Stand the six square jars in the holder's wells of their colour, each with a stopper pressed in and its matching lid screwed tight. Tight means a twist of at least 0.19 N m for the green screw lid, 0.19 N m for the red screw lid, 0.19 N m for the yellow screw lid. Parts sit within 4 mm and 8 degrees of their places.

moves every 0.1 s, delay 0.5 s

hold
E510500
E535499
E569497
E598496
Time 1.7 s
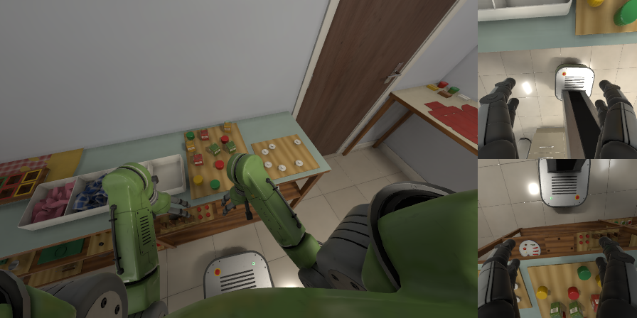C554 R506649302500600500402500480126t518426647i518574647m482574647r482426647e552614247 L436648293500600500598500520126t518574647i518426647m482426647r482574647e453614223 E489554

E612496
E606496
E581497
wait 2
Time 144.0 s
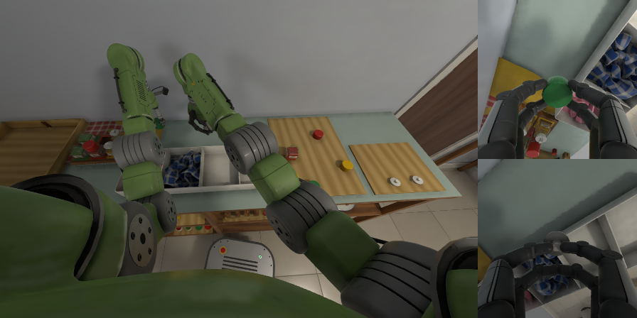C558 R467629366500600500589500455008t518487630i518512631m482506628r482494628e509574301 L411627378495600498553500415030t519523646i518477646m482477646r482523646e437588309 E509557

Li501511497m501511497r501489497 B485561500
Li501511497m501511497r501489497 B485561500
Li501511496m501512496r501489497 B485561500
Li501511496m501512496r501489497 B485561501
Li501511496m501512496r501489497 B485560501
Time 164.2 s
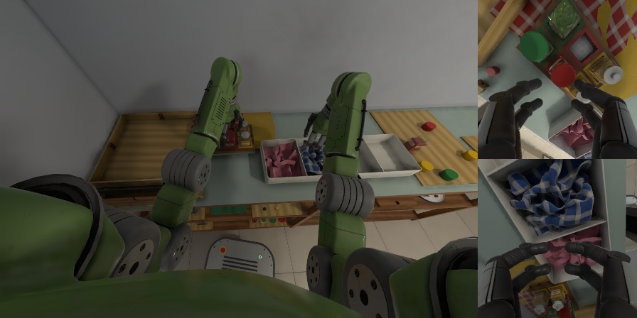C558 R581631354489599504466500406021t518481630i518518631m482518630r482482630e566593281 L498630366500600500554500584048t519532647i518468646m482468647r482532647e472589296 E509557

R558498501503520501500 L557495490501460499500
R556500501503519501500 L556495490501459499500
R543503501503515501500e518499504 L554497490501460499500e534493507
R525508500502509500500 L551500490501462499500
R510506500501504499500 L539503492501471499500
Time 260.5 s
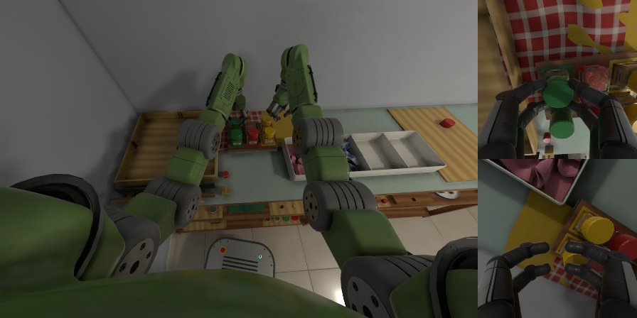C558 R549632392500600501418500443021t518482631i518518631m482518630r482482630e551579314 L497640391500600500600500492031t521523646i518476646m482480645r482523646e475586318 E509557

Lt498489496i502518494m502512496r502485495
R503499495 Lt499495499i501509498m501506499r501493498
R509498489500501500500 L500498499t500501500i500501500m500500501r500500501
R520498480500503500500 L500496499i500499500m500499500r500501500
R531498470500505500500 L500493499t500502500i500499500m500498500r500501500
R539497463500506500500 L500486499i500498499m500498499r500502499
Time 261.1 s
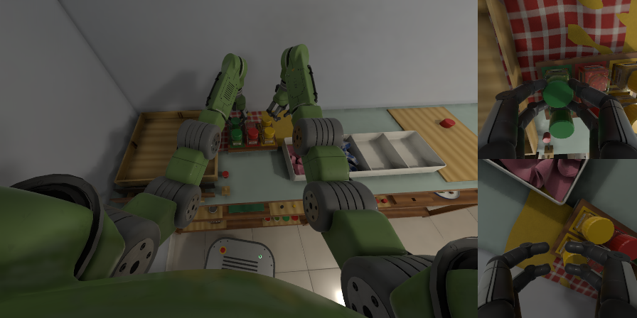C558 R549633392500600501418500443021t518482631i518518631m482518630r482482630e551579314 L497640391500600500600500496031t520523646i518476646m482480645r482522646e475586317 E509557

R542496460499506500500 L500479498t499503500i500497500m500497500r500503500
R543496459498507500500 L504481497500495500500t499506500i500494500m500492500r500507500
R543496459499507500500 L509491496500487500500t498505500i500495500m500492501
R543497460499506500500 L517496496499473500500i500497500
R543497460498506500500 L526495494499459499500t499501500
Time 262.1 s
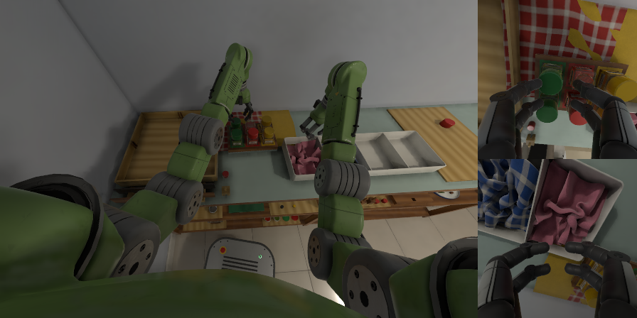C558 R585630359500600502409501460021t518482631i518519631m482518630r482482630e566593287 L505631390501600499594500534047t519531646i518468646m482469646r482531646e479582319 E509557

L534494493501445497500
L534495492501446497500
L533497492501447498500
L527500493501456498500
L518504495501470498500
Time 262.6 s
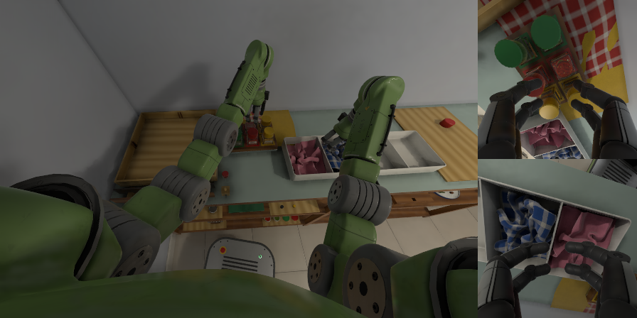C558 R599632346499600501406500466021t518482631i518519631m482518630r482482630e570593277 L524628387505600501519498598047t519532646i518468646m482468646r482531646e488584319 E509557

L509505497501484499500
R498499499
L498500498500499500500
hold
hold
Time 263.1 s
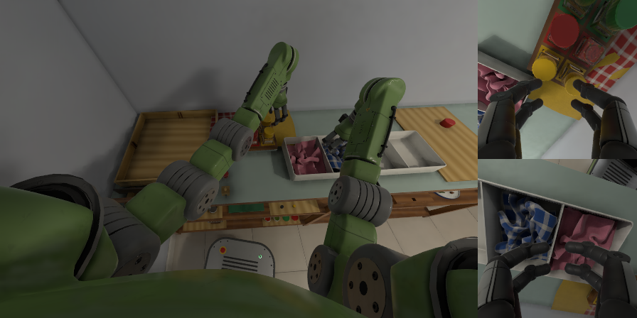C558 R599633346499600501406500466021t518482631i518519631m482518630r482482630e570593277 L540628384505600507439498579047t519532646i518468646m482468646r482531646e497586317 E509557

hold
hold
R498499500 L498499498
L497499498
hold
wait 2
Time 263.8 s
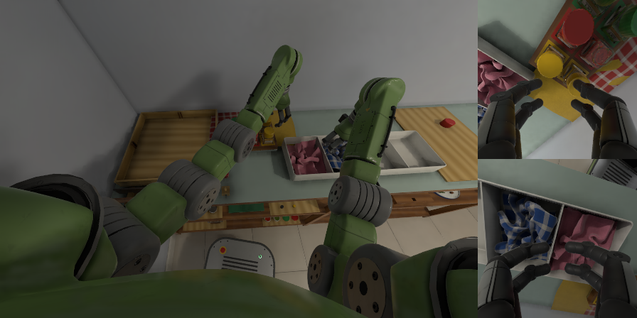C558 R599633346499600501406500466021t518482631i518519631m482518630r482482630e570593277 L541628384504600507435497576047t519532646i518468646m482468646r482531646e498586316 E509557

hold
B501498500
B501494500
B502490500
B503487501
B505483501
B505479500
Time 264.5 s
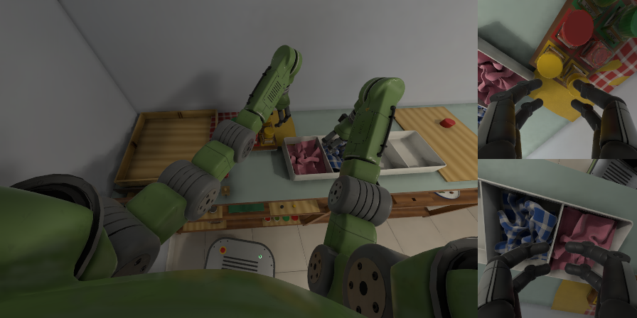C558 R599632346500600501406500466021t518482631i518519631m482518630r482482630e570593278 L541628384504600507435497576047t519532646i518468646m482468646r482531646e498586316 E509557

B506475500
B507471501
B508468501
B508465501
B509462501
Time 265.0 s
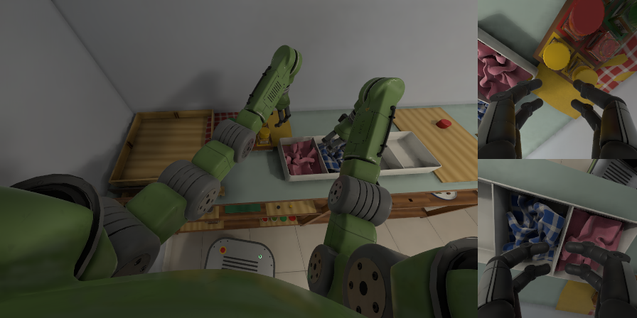C558 R599632346500600501406500466021t518482631i518519631m482518630r482482630e571593278 L541628384504600507435497576047t519532646i518468646m482468646r482531646e498586316 E509557

B510459501
B511456500
B512453501
B512450501
B513448501
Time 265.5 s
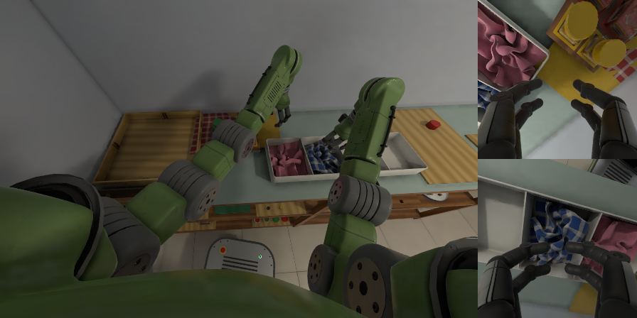C558 R599632346500600501406500466021t518482631i518519631m482518630r482482630e571593278 L541628384504600507435497576047t519532646i518468646m482468646r482531646e498586316 E509557

B513446501
B514444501
B514442501
B515440502
R499499499 B515438502
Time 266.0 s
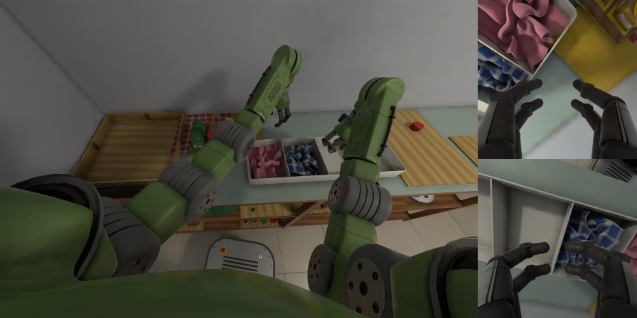C558 R599633346500600501406500466021t518482631i518519631m482518630r482482630e570593278 L541628384504600507435497576047t519532646i518468646m482468646r482531646e498586316 E509557

B515437501
B515436501
B516436501
B516435501
B516434502
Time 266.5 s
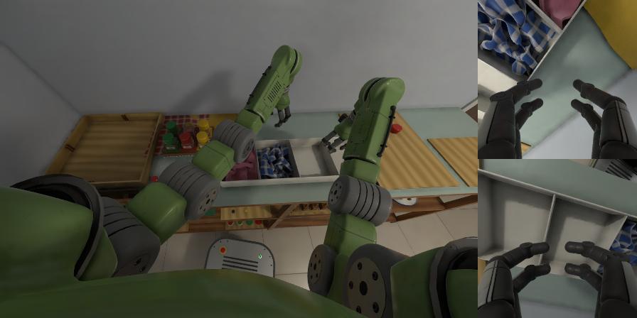C558 R599632346500600501406500466021t518482631i518519631m482518630r482482630e571593278 L541628384504600507435497576047t519532646i518468646m482468646r482531646e498586316 E509557

B516435502
B516435501
B516434501
B516435502
B516436502
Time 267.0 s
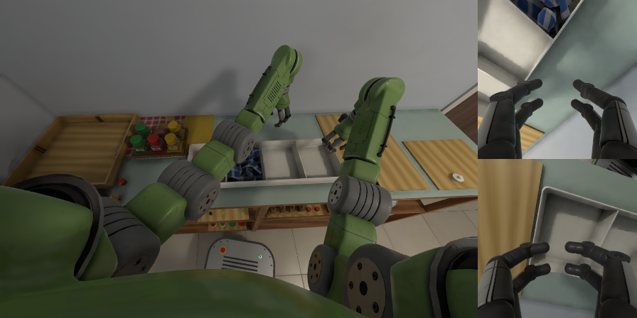C558 R599632346500600501406500466021t518482631i518519631m482518630r482482630e570593278 L541628384504600507435497576047t519532646i518468646m482468646r482531646e498586316 E509557

B515437501
B515438501
B515440501
B515441502
B514443501
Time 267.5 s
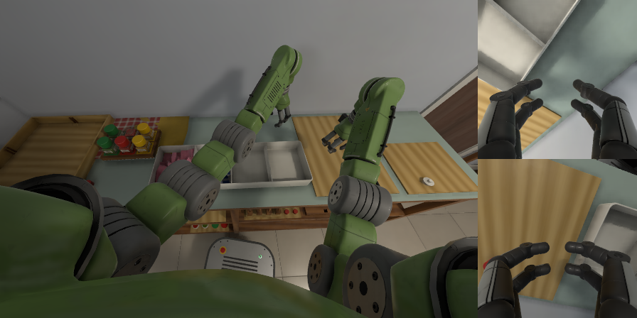C558 R599633346499600501406500466021t518482631i518519631m482518630r482482630e570593278 L541628384504600507435497576047t519532646i518468646m482468646r482531646e498586316 E509557

B513445501
B513448501
B512450501
B511452501
B511455501
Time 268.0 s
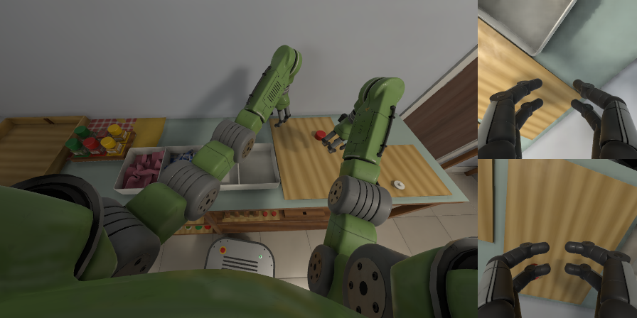C558 R599633346499600501406500466021t518482631i518519631m482518630r482482630e570593278 L541628384504600507435497576047t519532646i518468646m482468646r482531646e498586316 E509557

B511458501
B510461501
B509464501
B508467501
B507471501
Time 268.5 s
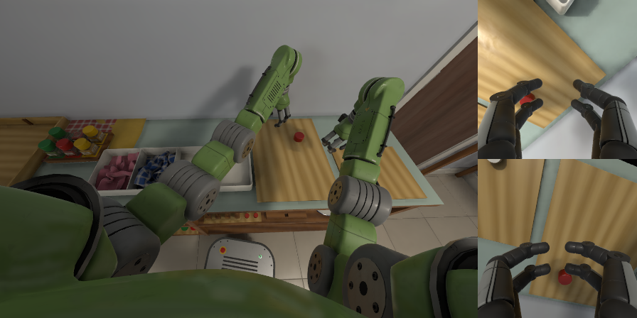C558 R599633346499600501406500466021t518482631i518519631m482518630r482482630e570593278 L541628384504600507435497576047t519532646i518468646m482468646r482531646e497586316 E509557

B506474501
B505478500
B504482500
B503486500
B503489500
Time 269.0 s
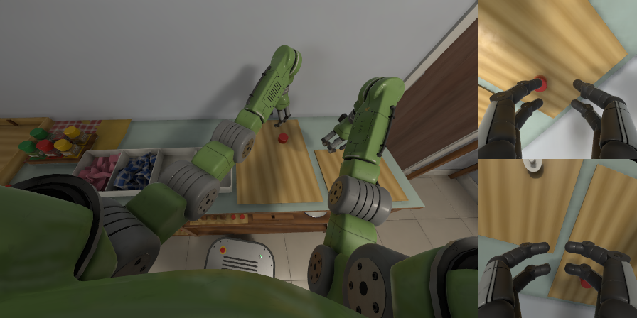C558 R599633346499600501406500466021t518482631i518519631m482518630r482482630e569593277 L541628384504600507435497576047t519532646i518468646m482468646r482531646e497586316 E509557

B502493500
hold
hold
hold
R501502493500505500500 L502507495
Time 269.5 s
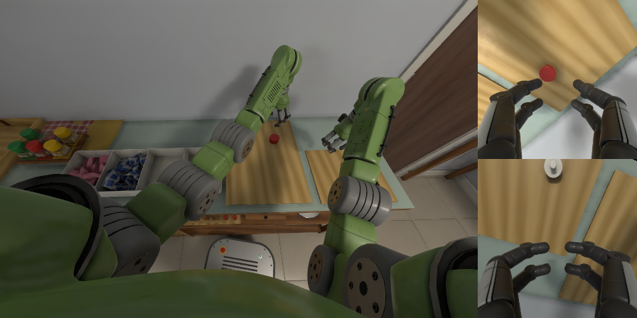C558 R599633346499600501406500466021t518482631i518519631m482518630r482482630e570593278 L541628384504600507435497576047t519532646i518468646m482468646r482531646e497586316 E509557

R506508485500512500500 L507517492
R512515474500522500500 L510532490
R516521465500531500500 L509540491500500499500
R518525458499536500500 L505537492
R518526456499538500500 L501525496
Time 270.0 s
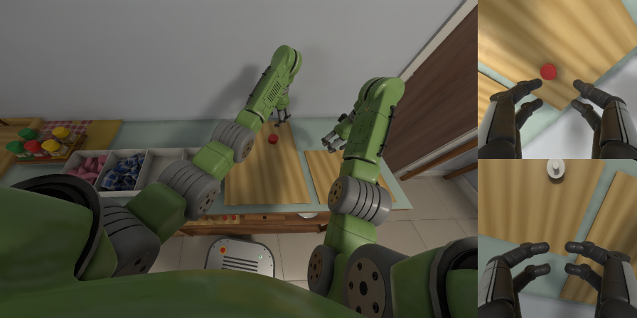C558 R599633345500600501405500469021t518482631i518519631m482518630r482482630e571593277 L542630384504600507435497576047t519532646i518468646m482468646r482531646e498587316 E509557

R518525457499537500500 L499512498
R517524461499534500500
R513518471499526500500 L498500499
R507511482499516500500e499507492
R503504491499508500500e499501497
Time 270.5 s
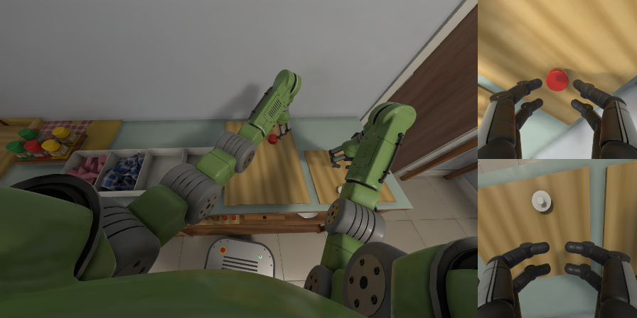C558 R608645327500600501403500525021t518482631i518519631m482518630r482482630e569606264 L546647380505600507435498576047t519532646i518468646m482468646r482531646e499596313 E509557

Re500500501
hold
hold
R498500500500495499500 L499505499499500501500
R497501500501489499500 L499512500498500502500
